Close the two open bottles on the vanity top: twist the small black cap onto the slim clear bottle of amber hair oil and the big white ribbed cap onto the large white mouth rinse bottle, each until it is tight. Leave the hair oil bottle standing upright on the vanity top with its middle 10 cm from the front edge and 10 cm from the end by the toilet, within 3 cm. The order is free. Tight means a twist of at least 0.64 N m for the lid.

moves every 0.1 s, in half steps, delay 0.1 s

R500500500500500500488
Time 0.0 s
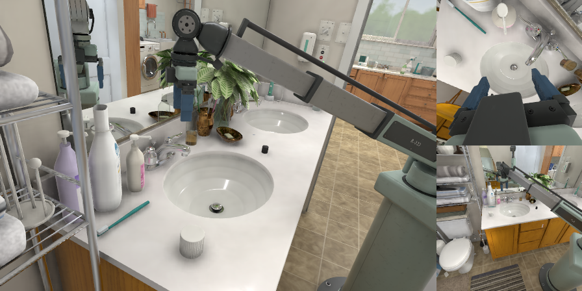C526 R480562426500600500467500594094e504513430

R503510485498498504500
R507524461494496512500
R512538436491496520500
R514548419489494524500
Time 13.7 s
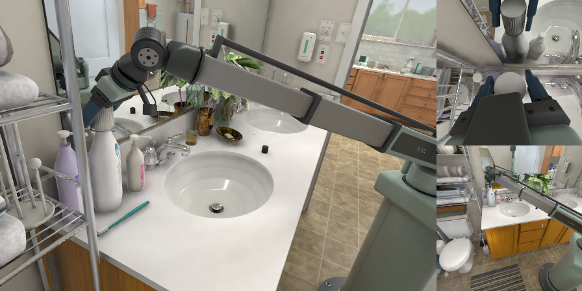C526 R431561399437577510516500599067e490524397

R502500483498404501500
R504500486500406500500
R507500487499402498500
R508500488499398498500
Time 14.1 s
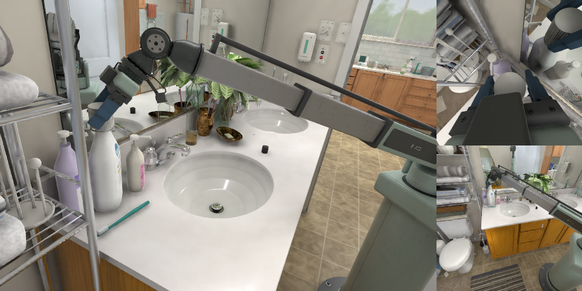C526 R432561396445577468449500586067e489524417

R510500490499410498500
R509500492497426500460
R506500495497454500460
R502500499500480500460
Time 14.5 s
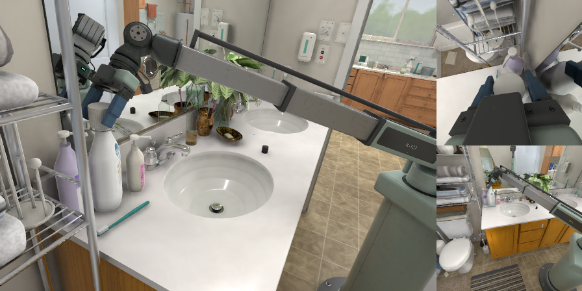C526 R434561394472576442410500543067e475524430

hold
R501500502500500500460
R500500503500500500490
R498500501500500500490
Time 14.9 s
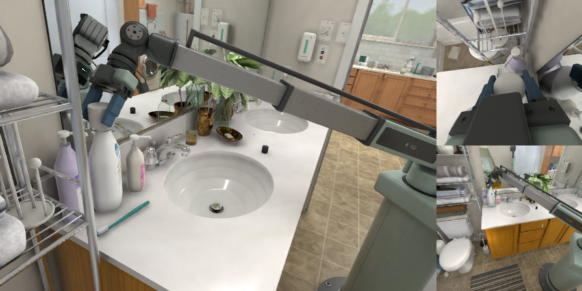C526 R434561394475576440408500539056e472524431

R498500501500500500490
hold
hold
hold
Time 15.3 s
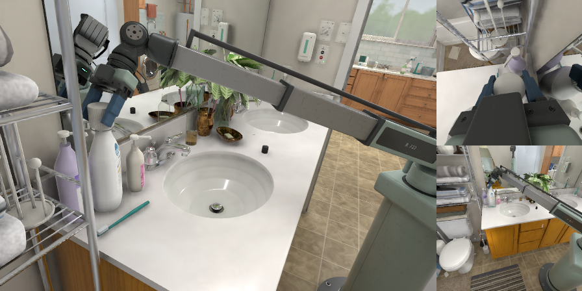C526 R434561394475576440408500539056e472524432

hold
R498508501502516499500
R495514504502532499500
R494516505500552500500
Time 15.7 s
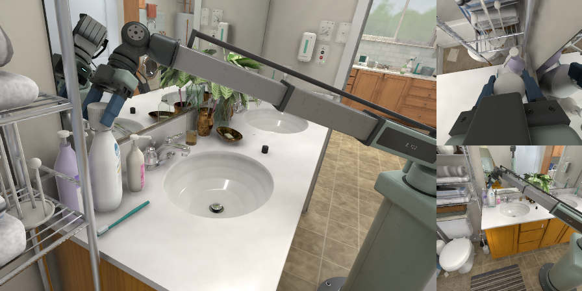C526 R434561394471576443411500546056e473524431

R491516508500566497500
R491516508502574499500
R493516511499574498500
R494516512499574498500
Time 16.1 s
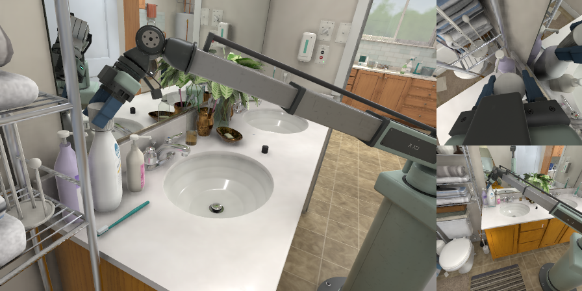C526 R432561396448576461440500580056e484524424

R494516512500574497500
R496516511499576498500
R499516511499576498500
R500516513499576498500
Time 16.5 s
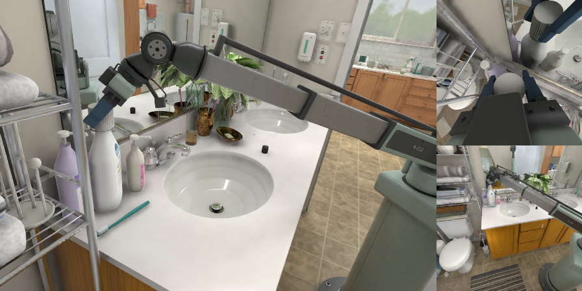C526 R431561398435576493489500599056e491524410

R502516512499576498500
R503516510499576498500
R505518509499574498500
R506518508499574498500
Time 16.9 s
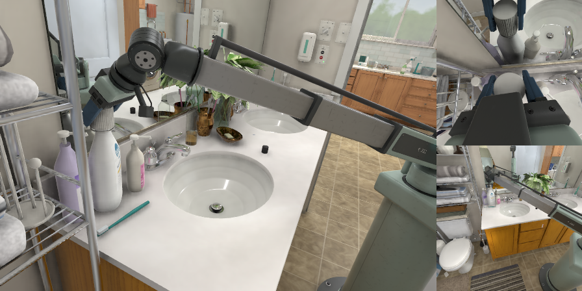C526 R431561401441576526541500591056e489524395

R508516506497574500500
R507510505497562500500
R506502501498544501515
R504500499498524501511
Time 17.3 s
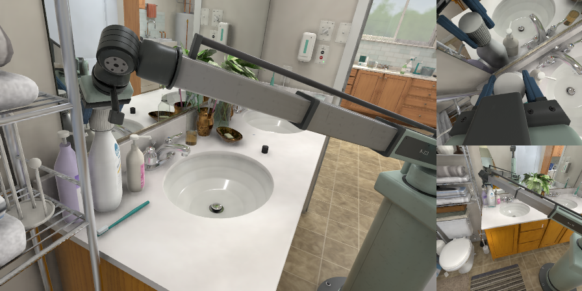C526 R433561403460576550578500563056e480524383

hold
hold
R499500498500496500500
R497502497500478500500
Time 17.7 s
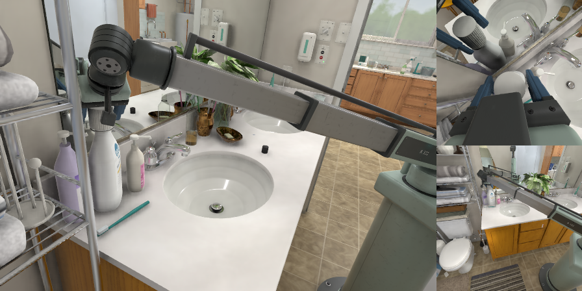C526 R433561403462576552582501558067e477524381

R493502495500452500500
R492500491499422498500
R490500485499400498500
R495498484498394501500
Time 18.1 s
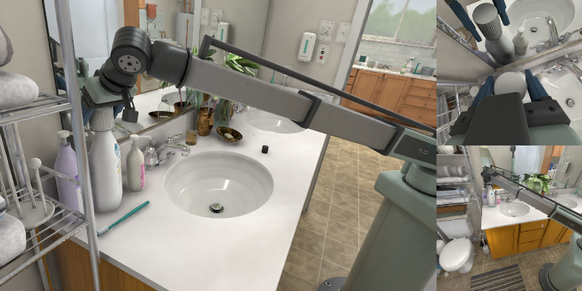C526 R432562401446577533552500586067e484524387

R496498485498398501500
R499498483498402501500
R500500484498404501500
R504500486498404501500
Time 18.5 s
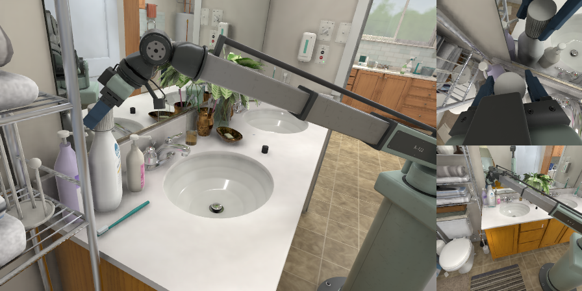C526 R431561398437577488481500598067e491524408

R507502487500402500500
R509502485500398500500
R510500490499408498500
R509498492499426498460
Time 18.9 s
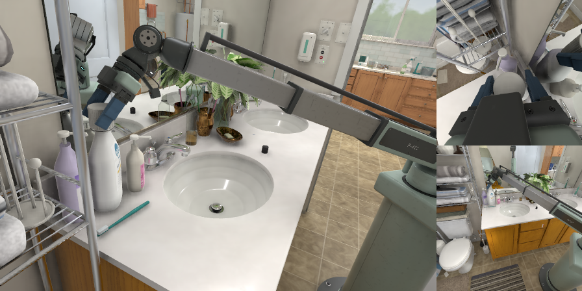C526 R433562395459577450422500563067e482524425

R507500496499454498460
R503500497499480498460
hold
R500500500500500500460
